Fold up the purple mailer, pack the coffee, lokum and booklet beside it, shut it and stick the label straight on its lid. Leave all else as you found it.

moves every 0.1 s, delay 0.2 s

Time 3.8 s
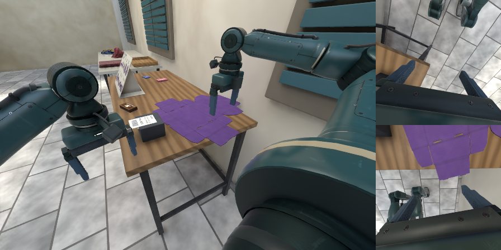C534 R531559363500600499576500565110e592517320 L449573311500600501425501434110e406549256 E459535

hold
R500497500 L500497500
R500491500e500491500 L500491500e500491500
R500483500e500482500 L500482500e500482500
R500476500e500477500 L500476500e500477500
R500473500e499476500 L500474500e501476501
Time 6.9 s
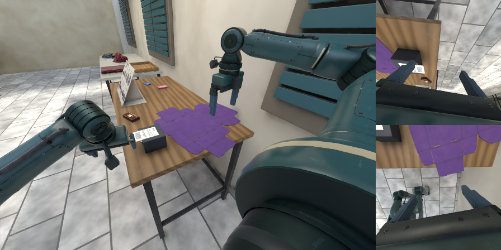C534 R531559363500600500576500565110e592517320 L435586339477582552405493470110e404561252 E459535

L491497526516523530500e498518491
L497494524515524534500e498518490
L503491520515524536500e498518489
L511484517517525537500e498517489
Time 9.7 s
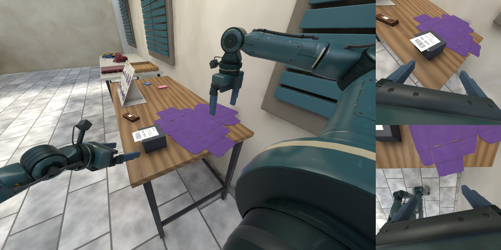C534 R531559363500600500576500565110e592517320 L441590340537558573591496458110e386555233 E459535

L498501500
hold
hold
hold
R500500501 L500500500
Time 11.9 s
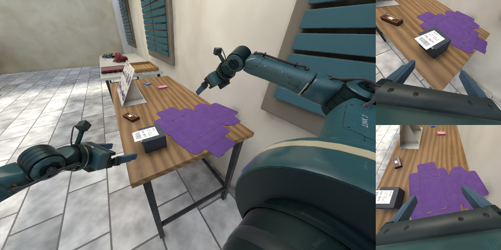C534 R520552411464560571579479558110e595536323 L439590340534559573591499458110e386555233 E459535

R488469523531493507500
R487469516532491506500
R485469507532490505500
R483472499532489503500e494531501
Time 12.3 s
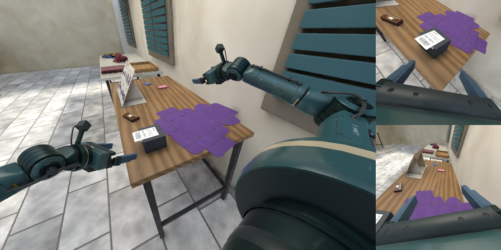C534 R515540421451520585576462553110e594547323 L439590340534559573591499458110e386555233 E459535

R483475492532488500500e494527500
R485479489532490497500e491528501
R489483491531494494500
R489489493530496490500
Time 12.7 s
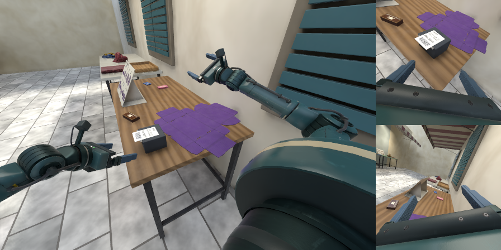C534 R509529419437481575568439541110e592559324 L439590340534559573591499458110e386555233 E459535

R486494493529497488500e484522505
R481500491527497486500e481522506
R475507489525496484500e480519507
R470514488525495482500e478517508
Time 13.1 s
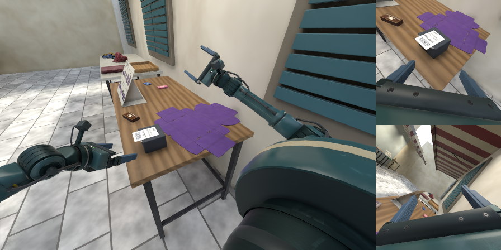C534 R503527415428463559554417513110e585569326 L439590340534559573591499458110e386555233 E459535

R465520487524494481500e476517508
R462526487522494480500e474515508
R460530487521493478500e473512508
R460534488520493477500e473509509
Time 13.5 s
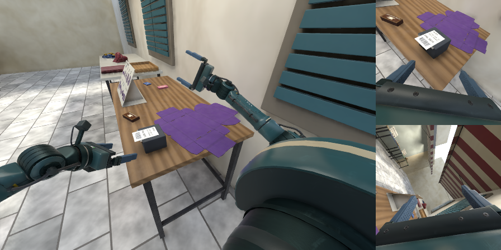C534 R488535410414468540528405485110e575576329 L439590340534559573591499458110e386555233 E459535

R460538488518493477500e473507509
R460540489517492476500e472506508
R463540490516492475500e471503509
R466541491514492474500e471501508
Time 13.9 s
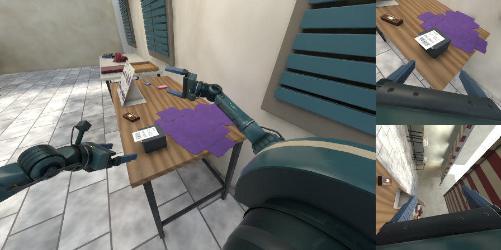C534 R471551405403491523499409459110e562579333 L439590340534559573591499458110e386556233 E459535

R470541492513492474500e472499507
R475539494512493475500e473498507
R478537495512493475500e473497506
R482534496511494475500e473495506
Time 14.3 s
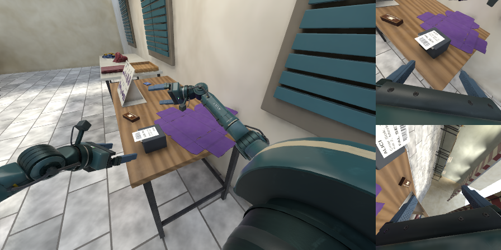C534 R458568402404524513473425440110e550579336 L439590340534559573591499458110e386555233 E459535

R486530497510495476500e474493506
R490527499509495477500e475492505
R494523500508496478500e476492504
R497519501507497478500e477492503
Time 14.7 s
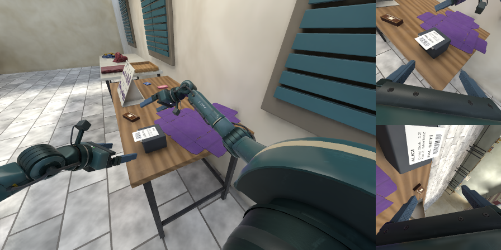C534 R451581401417555511456448427110e539577338 L439590340534559573591499458110e386555233 E459535

R499514501507497479500e479490503
R500511501506498481500e480491502
R502508502506499483500e482492501
R504506502505499484500e484492501
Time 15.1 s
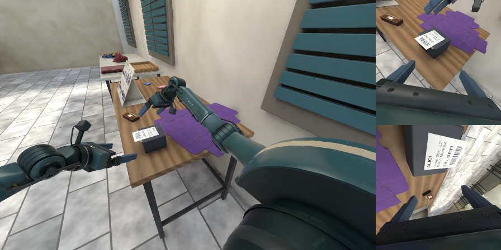C534 R451587401437576515447471421110e529573339 L439590340534559573591499458110e386555233 E459535

R504503502505499485500e485492501
R504501502504500487500e488492501
R503500502503500489500e489493500
R504499502503500491500
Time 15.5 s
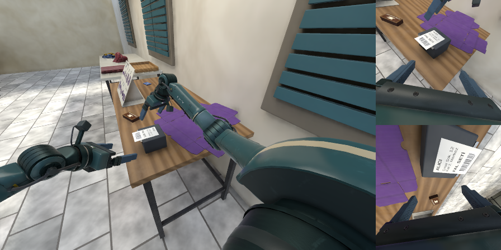C534 R452589402455587520443489418110e523570339 L439590340534559573591499458110e386555233 E459535

R503499501503500493500
R503499501502501494500e493497499
R502499501501500496500
R501499500500500498500
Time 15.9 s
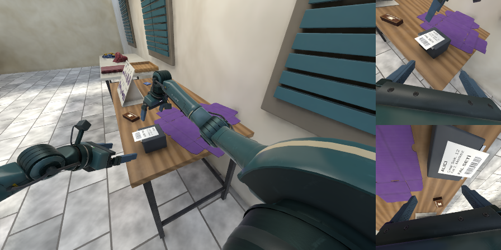C534 R453588403465591524442499419110e520568339 L439590340534559573591499458110e386555233 E459535

R500500500
hold
hold
hold
B500498498
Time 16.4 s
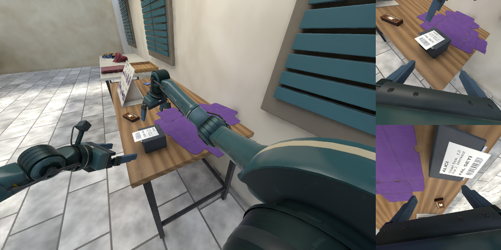C534 R454588403467591524442500419110e519567339 L439590340534559573591499458110e386556233 E459535

B501492490
B503484480
R502501501500500500500 B504477471
B504472465
B504469461
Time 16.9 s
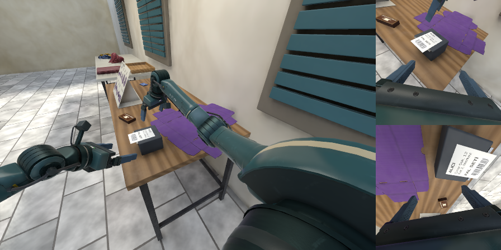C534 R454588403467591524442500419110e522567340 L439590340535559573591499458110e387556235 E460535

L500500500500500501500 B504468460
B504471463
B504476469
B503482477
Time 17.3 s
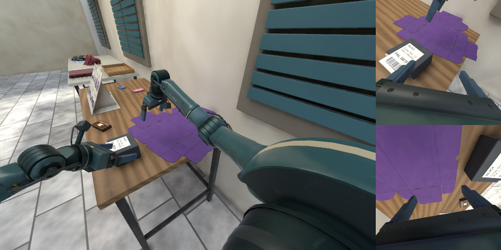C535 R454588403467591524442500419110e522567340 L439590340534559573591499458110e387555235 E459535

B502489486
hold
hold
hold
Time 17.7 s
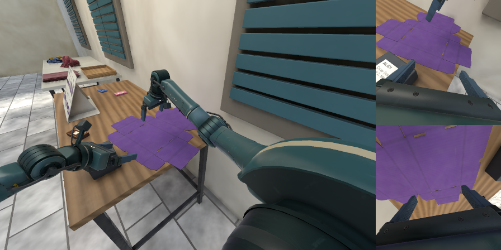C535 R454588403466591524442500418110e519567339 L439590340534559573591499458110e386555232 E459535

hold
L501500500
hold
hold
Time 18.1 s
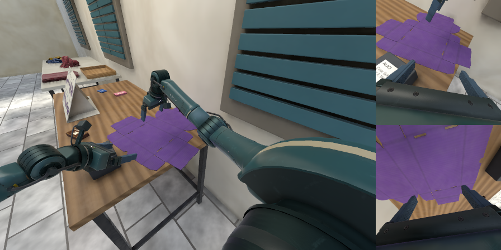C534 R454588403467591524442500418110e519567339 L439590340534559573591499458110e386555233 E459535

E501501
E517509
E545524
E575540
E592549
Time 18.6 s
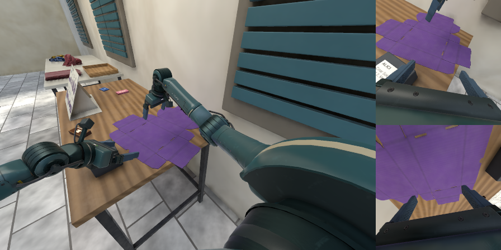C536 R465587406468591526437500422110e526567338 L446590344539559571588499453110e387555240 E463537

E586546
E558532
hold
hold
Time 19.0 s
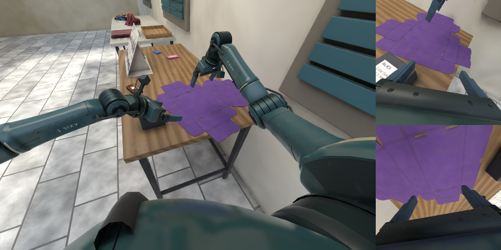C547 R528583409479591535414500449110e563563324 L490586357561559553566499425110e398551280 E483547

hold
hold
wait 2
R499521500500500500493
R498541500500500500486
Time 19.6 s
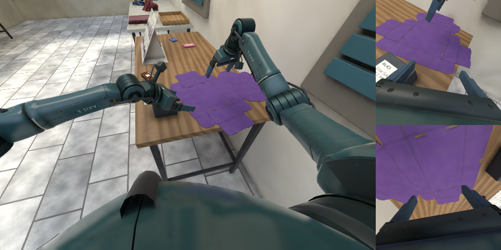C549 R535583408481591536412500452110e566562322 L495585358563559551563499423110e400550285 E486549

R499550499
R499547498500500500494
R499545497
R498543497
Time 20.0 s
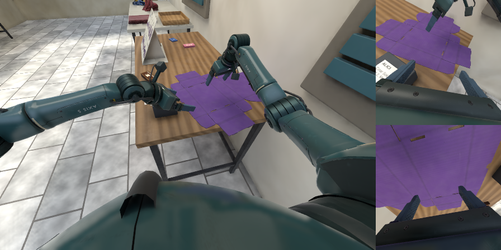C549 R535599407481591536412500452092e567570318 L495585358563559551563499423110e400550285 E486549

R499531498e496514493
R500517498
R500507492501502500500
R501503485500503500500
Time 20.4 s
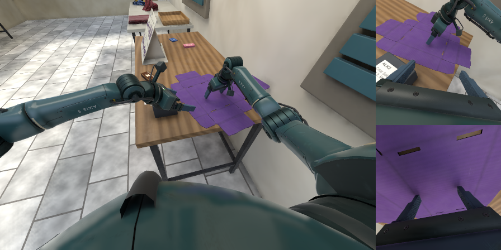C549 R534615406481591536412500452090e566576315 L495585358563559551563499423110e400550285 E486549

R503503477499504500500
R504502473499504500500
R506502470499504499500
R507502467499503499500
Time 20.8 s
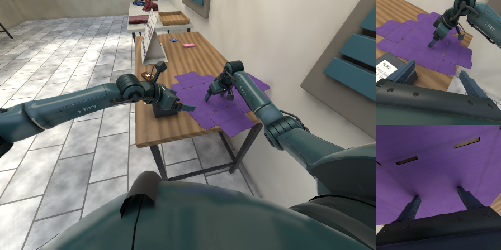C549 R535615400482591538410500456090e573582310 L495585358563559551563499423110e400550285 E486549

R509502464499502500500
R510502463e521514475
R510502462
R509502462499501500500
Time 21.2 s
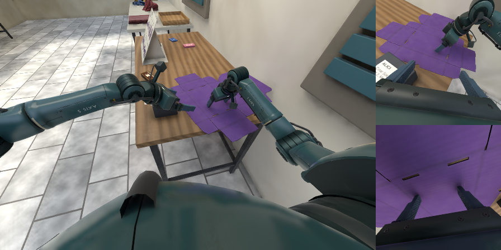C549 R538615386484591539408500460090e582588300 L495585358563559551563499423110e400550285 E486549

R510502461
R509502463
R506502476
hold
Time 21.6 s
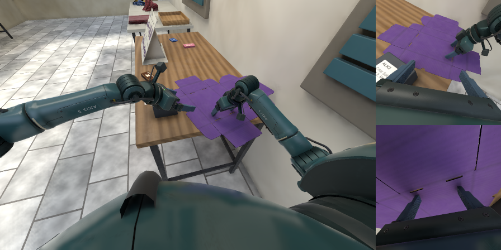C549 R542615370484591539408500461090e591591289 L495585358563559551563499423110e400550285 E486549

hold
hold
R501492506499499499503
R502484514499497499510
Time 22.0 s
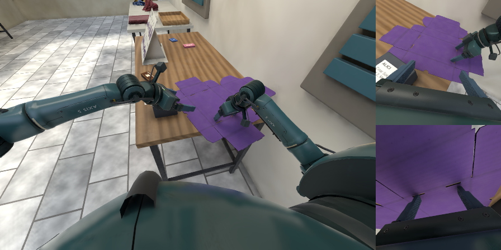C549 R543615366484591539408500461090e593591288 L495585358563559551563499423110e400550285 E486549

R503486527500496500500
R505494537500495500507
R505499542500494500500e483489525
R504501540500494500500e482490523
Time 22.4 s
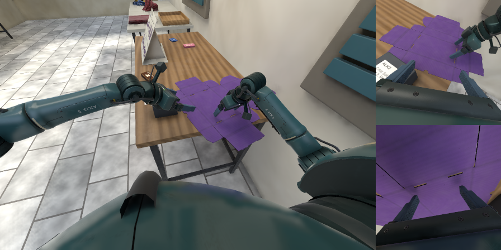C549 R544611375482591537410500457104e590587296 L495585358563559551563499423110e400550285 E486549

R502505531501495500503
R502510519
R501513509501499500500
R501514503
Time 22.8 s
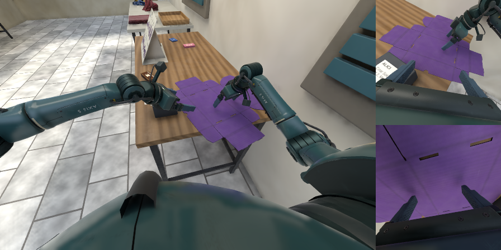C549 R545612389479591535414500450110e583583304 L495585358563559551563499423110e400550285 E486549

R502510498500503500500
R503507495500506500500
R504507490499507499500
R505507486498507499500
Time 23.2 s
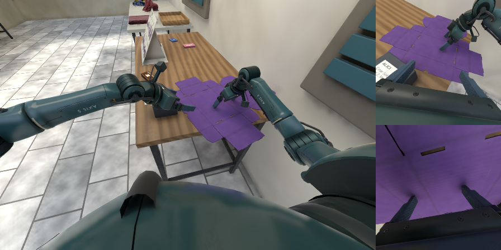C549 R546615391480591537413500452110e584585303 L495585358563559551563499423110e400550285 E486549

R505507482498505499500
R506507479498504499500
R506507476498503499500
R506507475
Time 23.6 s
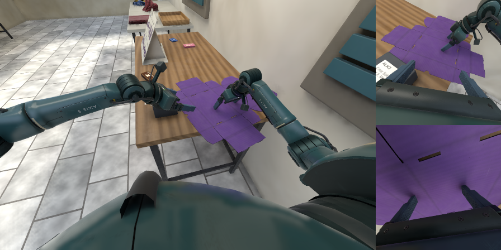C549 R547615386483590539409500459110e588587298 L495585358563559551563499423110e400550285 E486549

R506507474e512507481
R506507473
R506507473
R506507475
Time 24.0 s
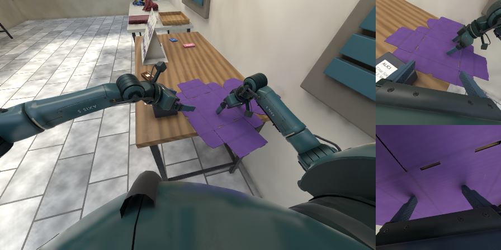C549 R550615376484590539408500461110e593589291 L495585358563559551563499423110e400550285 E486549

R505507483
hold
hold
hold
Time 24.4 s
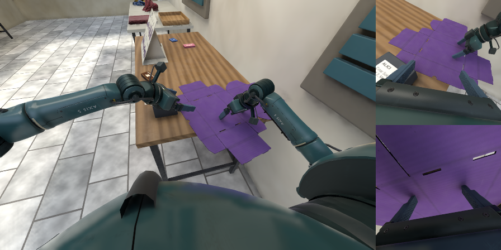C549 R552615369484590539408500461110e597589286 L495585358563559551563499423110e400550285 E486549

R504507487498501499500
R506508478498502499500
R507507474498502499500
R508504475498502499497
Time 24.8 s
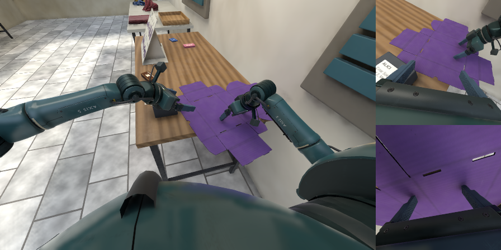C549 R553615365484590540407500462110e600589283 L495585358563559551563499423110e400550285 E486549

R508489482498501500500
R508473490501500501483e509493497
R515471494507499504500e515493484
R524483492511498506479e520495465
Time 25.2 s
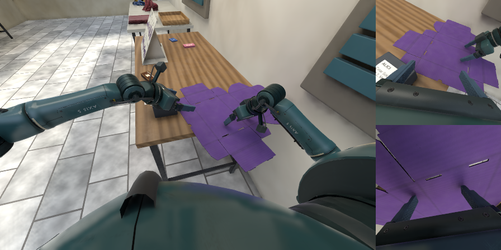C549 R556610358484590541407500464098e604587278 L495585358563559551563499423110e400550285 E486549

R529491492513498507500e518498454
R529494492513498507479e510503452
R529496492513498507500
R528496492514498507479
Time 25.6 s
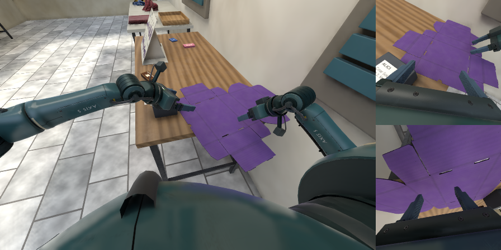C549 R567604355474579555408497461069e611587261 L495585358563559551563499423110e400550285 E486549

R529497492514498508500
R530499492513498508479
R530501491513498507500
R530502490514498507479 L503501501500500500489
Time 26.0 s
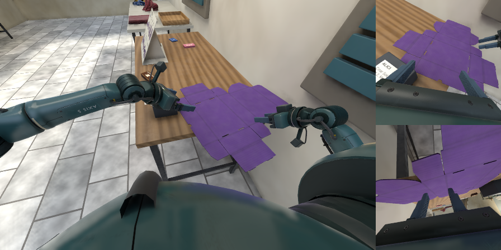C549 R580603351464563568410495457039e609590243 L495585358563559551563499423110e400550285 E486549

R530502490514498507500 L518508507
R530503491514498507483 L534515513500501500480
R531506492514498507500 L543519516500502500500
R529508493514498508490 L542520516500501500486
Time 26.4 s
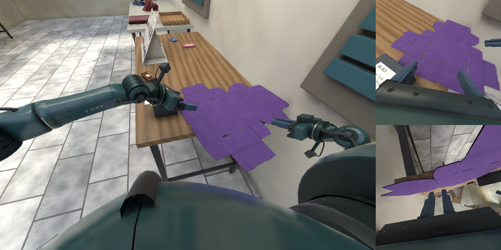C549 R593604347456544578412494453009e602594232 L502588361563559550563499422091e407552288 E486549

R520519496515499508500 L541521517500501500500
R510530500515499509500 L540522517500501500491
R502537503513500508500 L533527514500501500500
R497535506511500507500 L525531510
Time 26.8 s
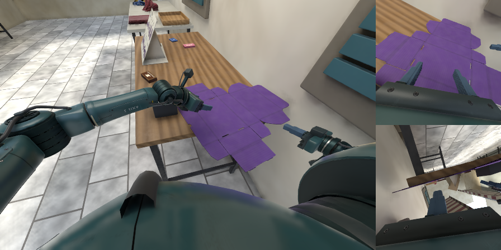C549 R602612345450520584414493450000e592602233 L520597368564559549561499421070e426557294 E486549

R491524514508500504500 L512534506
R487512523504500502500 L504535503
R486503528e494505523 L500526502
R487499528 L500517501
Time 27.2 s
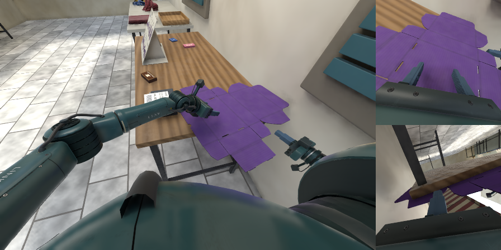C549 R599623351449505586414493449000e584607242 L527611371565559548560499420071e438565293 E486549

R492499517 L500507500
R498499506
hold
hold
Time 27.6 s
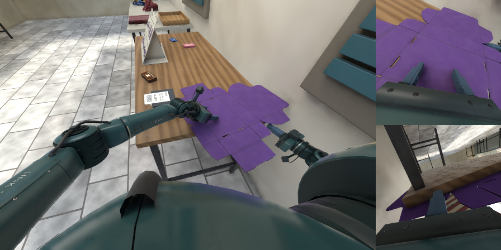C549 R595622358449506586414493449000e583608248 L527615371565558549561499420071e439567293 E486549

R498496506500499500500
R495490511
R494479512498501498500
R494470509497502495500
R491462503496503493500
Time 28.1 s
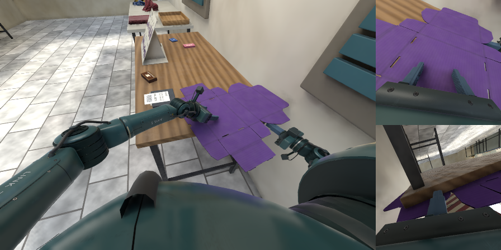C549 R594619361449506586414493449000e584608249 L527615371565558549561499420071e439567292 E486549

R487461498496503494500e514492484
R481465494495501496500e514492485
R475472491494497498500
R468483489493491503500
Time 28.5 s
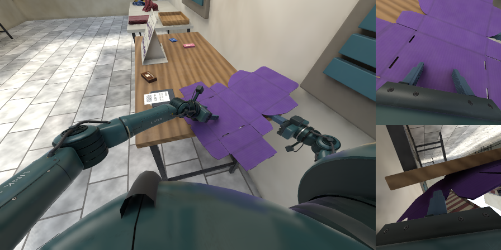C549 R591604362454516587411498454000e591604243 L527614371566558549561498420070e438567293 E486549

R466493490491487508500
R467498493489485508500
R471500494487486505500
R475502494485487501500
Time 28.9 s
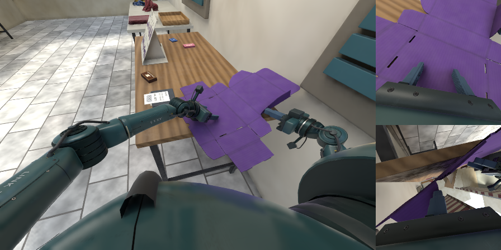C549 R579598358443524578418487444000e597600243 L527615371565558548560498420070e439567292 E486549

R477502494485488498500
R479503493485490494500
R479503492485491491500
R479506492485492489500
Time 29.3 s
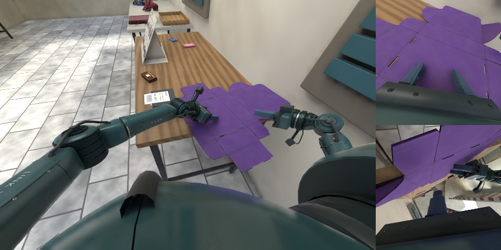C549 R568599355430539560429474435000e606593250 L527615371565558549561499420071e439567293 E486549

R479509492486493487500e516481522
R481514491487495486500
R483515492489497486500
R490511495493499491500
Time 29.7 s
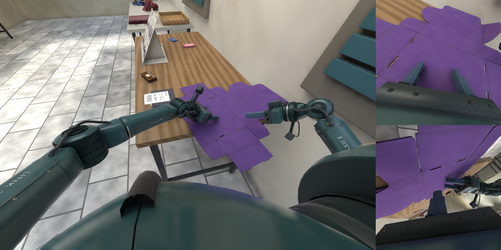C549 R559602352434562542432472433000e613585259 L527615371565558549561499420071e439567293 E486549

hold
hold
hold
R515496494509503508500
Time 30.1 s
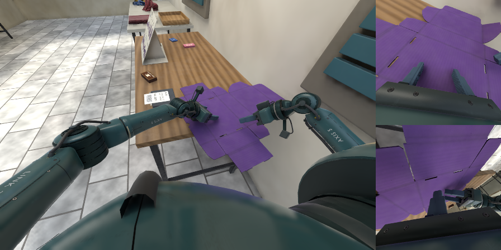C549 R555605350440572535429474434000e615582263 L527615371565558549561499420071e439567293 E486549

R531492488518507516500
R542492485522510519500e469533432
R545494486523510519500e458534443
R545500485524510519500
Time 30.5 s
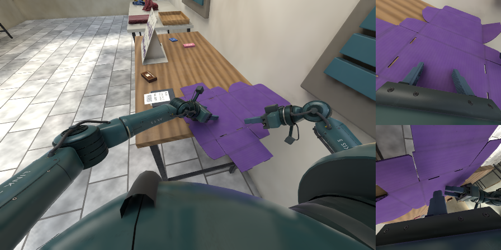C549 R564603346433556550429474434000e609590243 L527615371565558549561499420071e439567293 E486549

R545506484524511520500
R540516485521510518500
R532526488517508514500
R519536492510504508500
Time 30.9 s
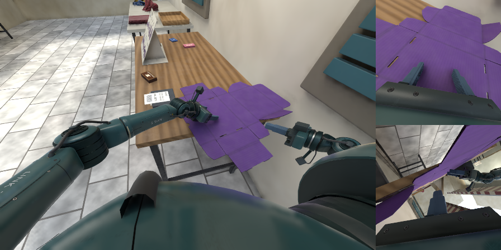C549 R583604340433515572427475437000e589602230 L527615371565558549561499420071e439567293 E486549

R506541498
R497537509
R491529520
R486516531 L500505500
